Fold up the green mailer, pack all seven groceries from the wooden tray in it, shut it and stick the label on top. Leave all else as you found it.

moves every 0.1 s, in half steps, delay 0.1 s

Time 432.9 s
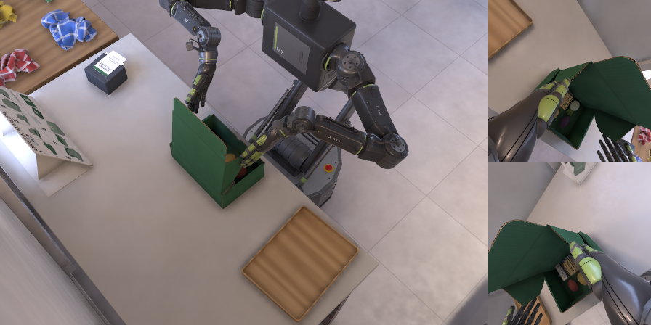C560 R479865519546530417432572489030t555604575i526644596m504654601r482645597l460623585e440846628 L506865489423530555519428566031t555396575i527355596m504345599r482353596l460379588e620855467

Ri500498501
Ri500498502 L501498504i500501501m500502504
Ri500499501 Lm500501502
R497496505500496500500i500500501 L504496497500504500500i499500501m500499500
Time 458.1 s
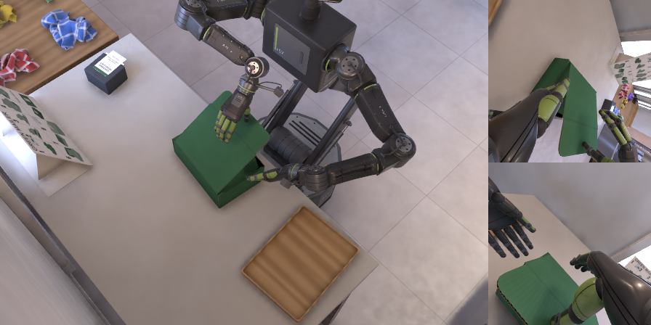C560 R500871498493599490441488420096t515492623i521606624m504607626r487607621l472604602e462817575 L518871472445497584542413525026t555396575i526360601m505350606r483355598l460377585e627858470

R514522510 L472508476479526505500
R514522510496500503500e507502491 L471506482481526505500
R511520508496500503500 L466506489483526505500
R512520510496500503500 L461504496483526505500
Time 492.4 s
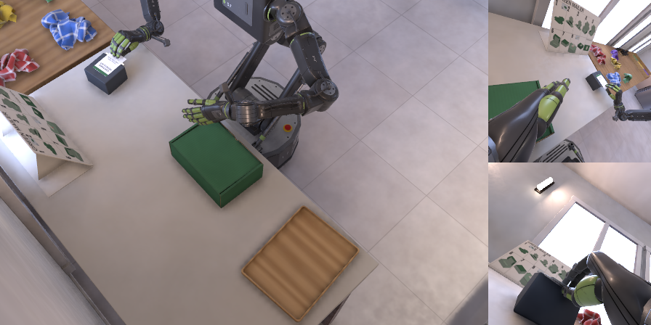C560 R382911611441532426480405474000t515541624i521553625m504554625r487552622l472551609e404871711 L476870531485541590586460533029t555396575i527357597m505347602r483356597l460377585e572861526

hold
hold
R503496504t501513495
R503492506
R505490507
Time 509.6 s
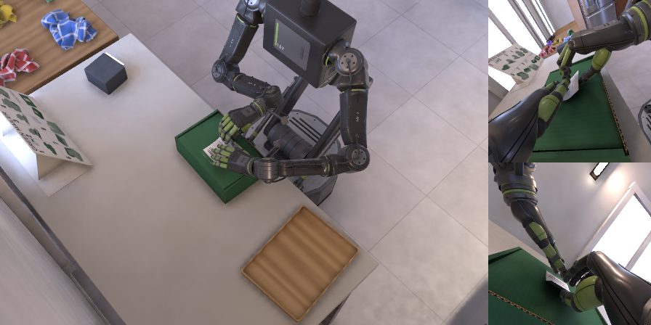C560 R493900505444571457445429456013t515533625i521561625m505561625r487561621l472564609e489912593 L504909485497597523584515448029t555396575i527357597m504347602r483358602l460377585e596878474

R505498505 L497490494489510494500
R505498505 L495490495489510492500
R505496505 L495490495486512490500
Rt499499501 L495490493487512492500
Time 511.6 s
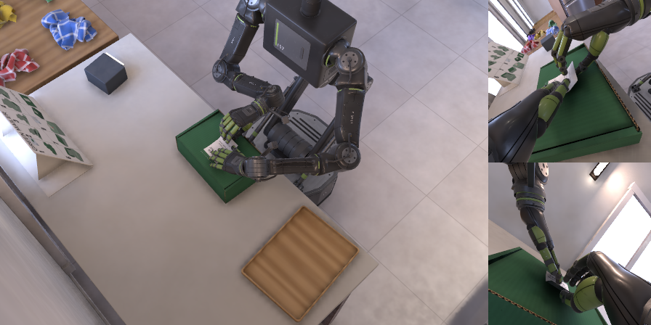C560 R494900506444571457445429456013t515532624i521561625m505561625r487561621l472564609e489912593 L502911481506599509577501436031t555396575i527357597m505344598r482354594l460377585e587875474

Lm498504506
Lm498506507r499501503
Lm498505506
Lm498507507r500502503
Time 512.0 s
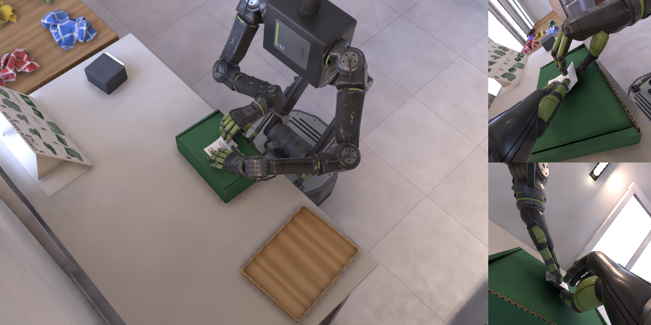C560 R494900506444571457445429456013t515532624i521561625m505561625r487561621l472564609e489912593 L502911481506599509577501436031t555396575i527357597m505344599r481354595l460377585e587875474

R501498504 Lm498507507r500502503
R503498506e495498497
R505500509 Lm498506507r500502503
R507498509 Lr500501502
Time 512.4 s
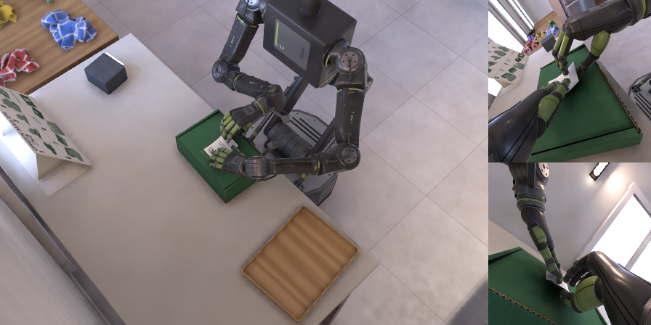C560 R495900506444571456445429456013t515532624i521561625m505561625r487561621l472564609e489912593 L502911481506599509577502436030t555396575i527357597m505345600r481354596l460377585e587875474

R507498509 Lm498506508r501502503
R505498507 Lm498507509r501503504
R503498506
Lm497507508
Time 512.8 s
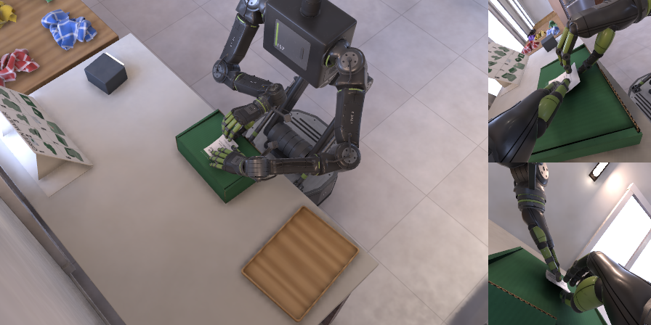C560 R496900508444571456445429456013t515532624i521561625m505561625r487561621l472564609e489913593 L502910481505599509577502436030t555396575i527357597m505345601r482354596l460377585e587875474

Lm497507508r501503504
Lm497507508r501503503
Lm497506506
R505498505 Lm497507507
R510496511 Lm497506506
R512492514 Lm497506505
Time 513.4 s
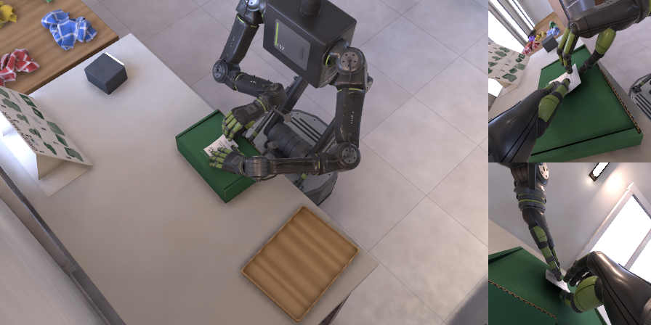C560 R497900508444571457445429456013t515532624i521561625m505561625r487561621l472564609e490913593 L502910481505599510577502436029t555396575i527357597m505347602r482356598l460377585e587875474

R513486516 Lm497506505
R505472519 Lm497506504
R492460524t500497500i500503501m499503500r500504500l500503500 Lm497505503
R473450533e487496506 Lm497504503
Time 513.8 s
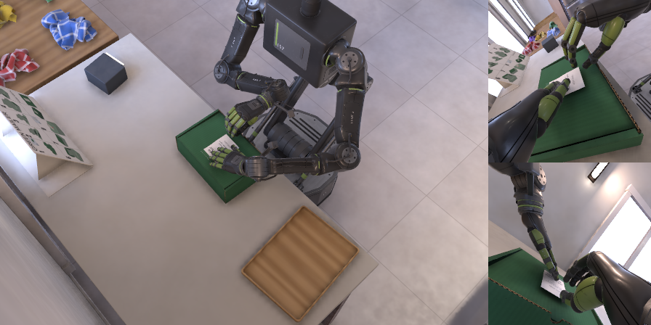C560 R499897511444571456445429456013t515532624i521561625m505561625r487561621l472564609e491913593 L502910481505599510577502436029t555396575i527357597m504347602r482356598l460377585e587875474

R456446539t500494500i500506500m500506500r500506500l500506500 Lm497505504
R438454542500498500500t500492500i500508500m500508500r500508500l500508500 L500508500m498508506
R425468540t500495500i500505500m500505500r500504500l500505500 L497508496m498508507
R419476537500498500500t500489500i500512500m500511500r500511500l500511500e440484556 L495510495m498506506
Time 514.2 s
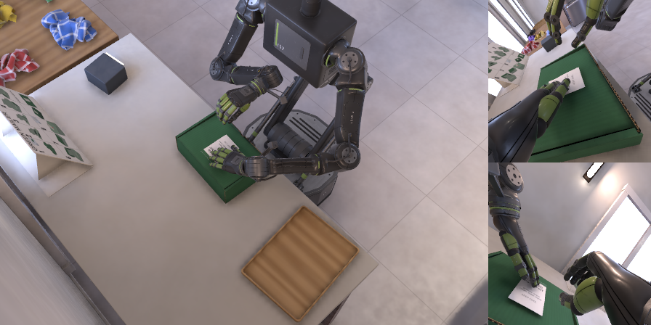C560 R490886519445571456445429455025t515527624i521566625m504567625r487568621l472570609e485912597 L502911481505599509577502436029t555396575i527357597m504346600r483355597l460377585e587875474

R416480535498496500500t500495500i500505500m500504500r500504500l500504500e439480560 L493510493m497504505
R419484537t500486500i500514500m500514500r500514500l500514500e444482569 L493510493m496505506
R421490541500498500500t500496500i500503500m500503500r500503500l500503500e451482576 L491508493r496503503
R422494546t500486500i500514500m500514500r500514500l501510500e457478586 L491508493m495506507r496503504
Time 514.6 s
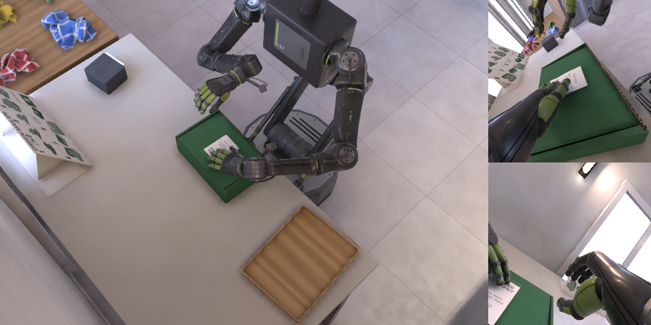C560 R472882526446571455446429455043t515518624i521576626m504576625r487576622l472579610e472908610 L501911480505599509576502435029t555396575i527357597m506347600r486355597l460377585e585875474

R423502550t500497500i500503500m500503500r500503500l501502500e462476597 L491510493m494506507r495503504
R429506553t500486500i500514500m500514500r500514500l501510498e469472602 Lm494507508
R434506555t500496500i500504500m500504500r500504500l500504499e476466603 Lm493508509
R432508557t500486500i500513500m500513500r500513500l500511496e480458606 Lm493507508r496502502
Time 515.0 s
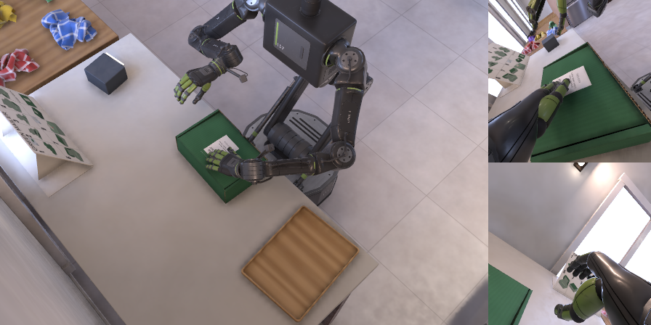C560 R456882537446571454446429454064t515507625i521587626m504586626r487587622l473586610e464903630 L499910479505599510576502435029t555396575i527357597m506347601r484355598l460377585e583874474

R432508559t500493500i500506500m500506500r500506500l499508497e485450610 Lm493507508r496503503
R430508559t500488499i500511499m500512500r500510500l500509496e490440607 Lm493507507
R434506555r500508500l499507496 Lm492506507r497501501
R448504541t500493498i500507498m500508499r500508500l500507496 Lr497501501
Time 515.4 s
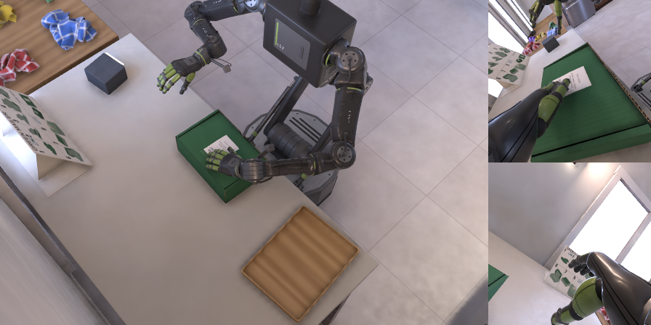C560 R441884549446571454446429454089t515495625i521599626m504598626r487599622l472598606e460892653 L499910479505599510576503435029t555396575i527357597m506347602r482356598l460377585e583874474

R466504526
R482502513 Lr498501500
Rm500501500 Lm493507507r498502501
Rl499502499 Lr499501501
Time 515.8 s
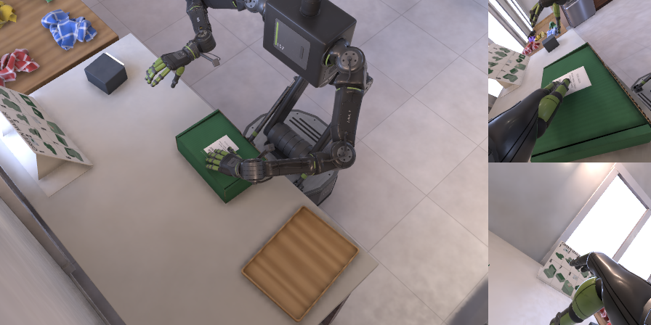C560 R433885556446571454446429454096t515488623i521604625m504606625r487607622l473603603e461883664 L499910479505599510576502435030t555396575i527357597m505346602r481355598l460377585e583874474

Lr499502502
Lm493507506r500502502
Lr500502502
R500500498
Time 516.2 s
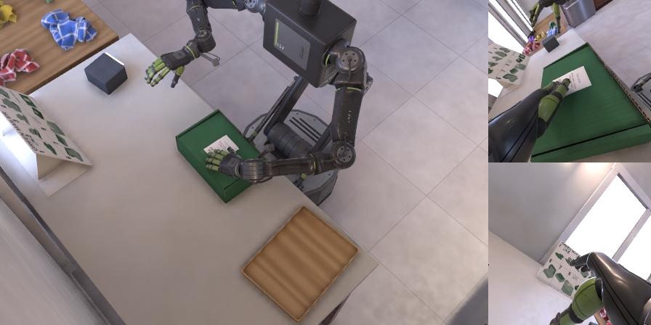C560 R433885556446571454446429454096t515488623i521604625m504607625r487607622l472604602e461883664 L499910479505599510576502435030t555396575i527357597m505346601r481355597l460377585e583874474

R499500496 Lr501502503
Lm492507508
Lm492508508r501502502
hold
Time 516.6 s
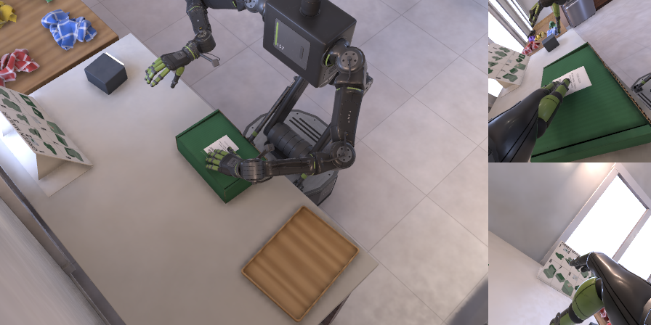C560 R433885555446571454446429454096t515488623i521604625m504607625r487607622l472605602e461884663 L499910479505599510576502435030t555396575i527357597m504346601r482355597l460377585e583874474

R500500500 Lm493508508
Lr501502502
Lr501502503
hold
hold
Lm493508509r501502502
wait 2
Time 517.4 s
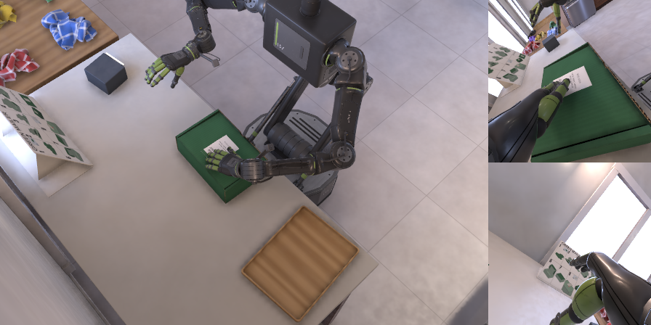C560 R433885555446571454446429454096t515488623i521604625m504607625r487607622l472605602e461884663 L499910479505599510576502435030t555396575i527357597m504346601r482355598l460377585e583874474

Lm493508508
Lr500501502
hold
Lm494507507
Lm494507506r500501501
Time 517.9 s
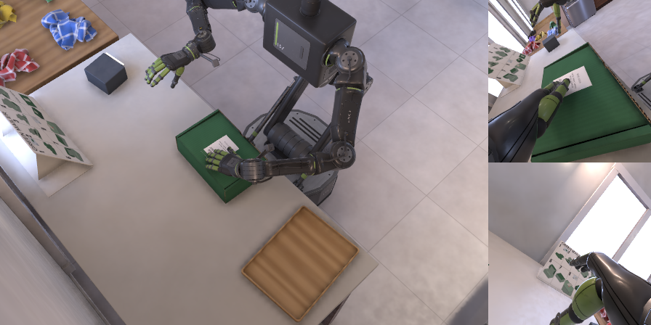C560 R433885555446571454446429454096t515488623i521604625m504607625r487607622l472605602e461884663 L499910479505599510576502435030t555396575i527357597m504346602r482355598l460377585e583874474

hold
Lm494508508r501500500
Lm494509509r500501500
Lr500501500
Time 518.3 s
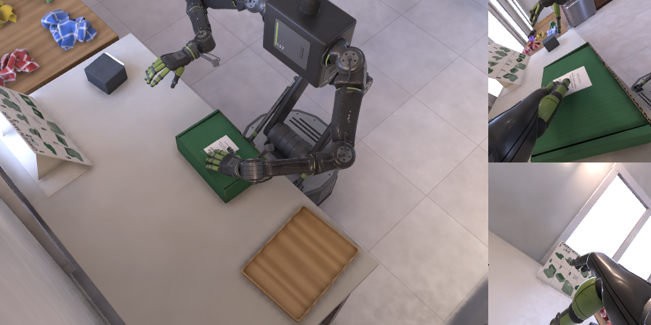C560 R433885555446571454446429454096t515488623i521604625m504607625r487607622l472605602e461884663 L499910479505599510576502435030t555396575i527357597m504346601r482355597l460377585e583874474

Lr500501501
Lm494510509r500502502
Lr500503503
Lm494510510r500502503
Lm494510510r500503503
Lr500502503
Lr500502502
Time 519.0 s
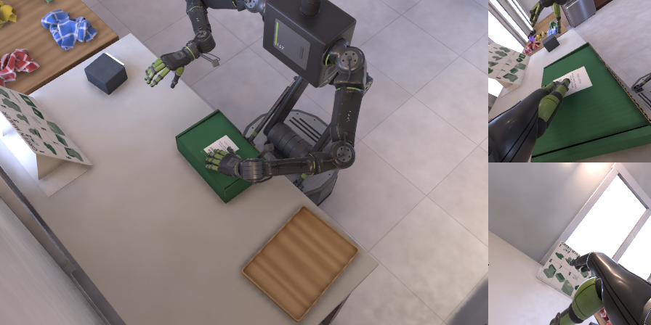C560 R433885555446571454446429454096t515488623i521605625m504607625r487607622l472605602e461884663 L498910479505599510576502435029t555396575i527357597m504347601r483355598l460377585e583874474

Lm495510510
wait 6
Lr499501501
hold
L506512499
L510512502
L515514506
L518514509m497510511
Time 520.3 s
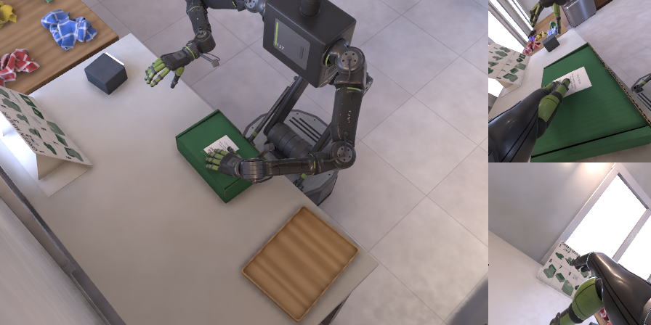C560 R433885555446571454446429454096t515488623i521605625m504607625r487607622l472605602e461884663 L499910479505599510576502436029t555396575i527357597m503346601r481355597l460377585e584874474

L522512513r501501502
L526512514m499511512
L529512518m501510511r502502502
L529514520m503510511r502503503e518496497
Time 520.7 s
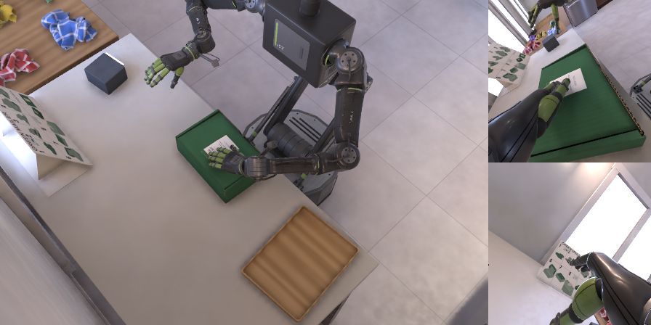C560 R433885555446571454446429454096t515488623i521605625m504607625r487607622l472605602e461884663 L502910481505599509577502437030t555396575i527357597m496345600r481354597l460377585e588875474

L527512520m506510511
L529512520m507510511
L527512520m508510511r501502502
L527512520m507510511
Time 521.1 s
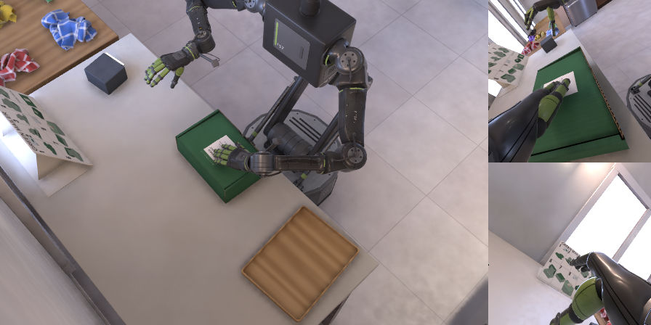C560 R433885555446571454446429454096t515488623i521605625m504607625r487607622l472605602e461884663 L506911485505599509578502437030t555396575i527357597m497346601r482355597l460377585e593875473

L527512520m508511512
L527512518m508512512
L525512518m508512512
L527514518m508512511
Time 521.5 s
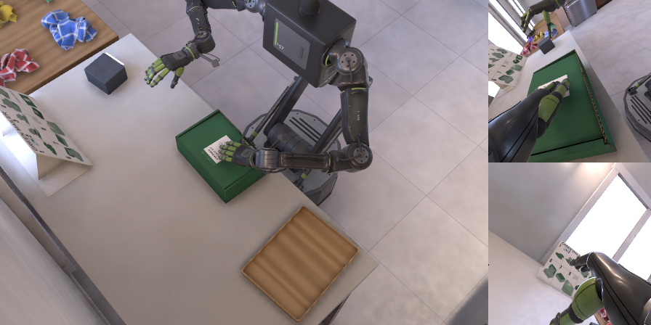C560 R433885555446571454446429454096t515488623i521605625m504607625r487607622l472605602e461884663 L510911488505599509578502437030t555396575i527357597m502346602r483355597l460377585e598875473

L527514518m507511510
L527512518
L525512516
L520512513r501502503
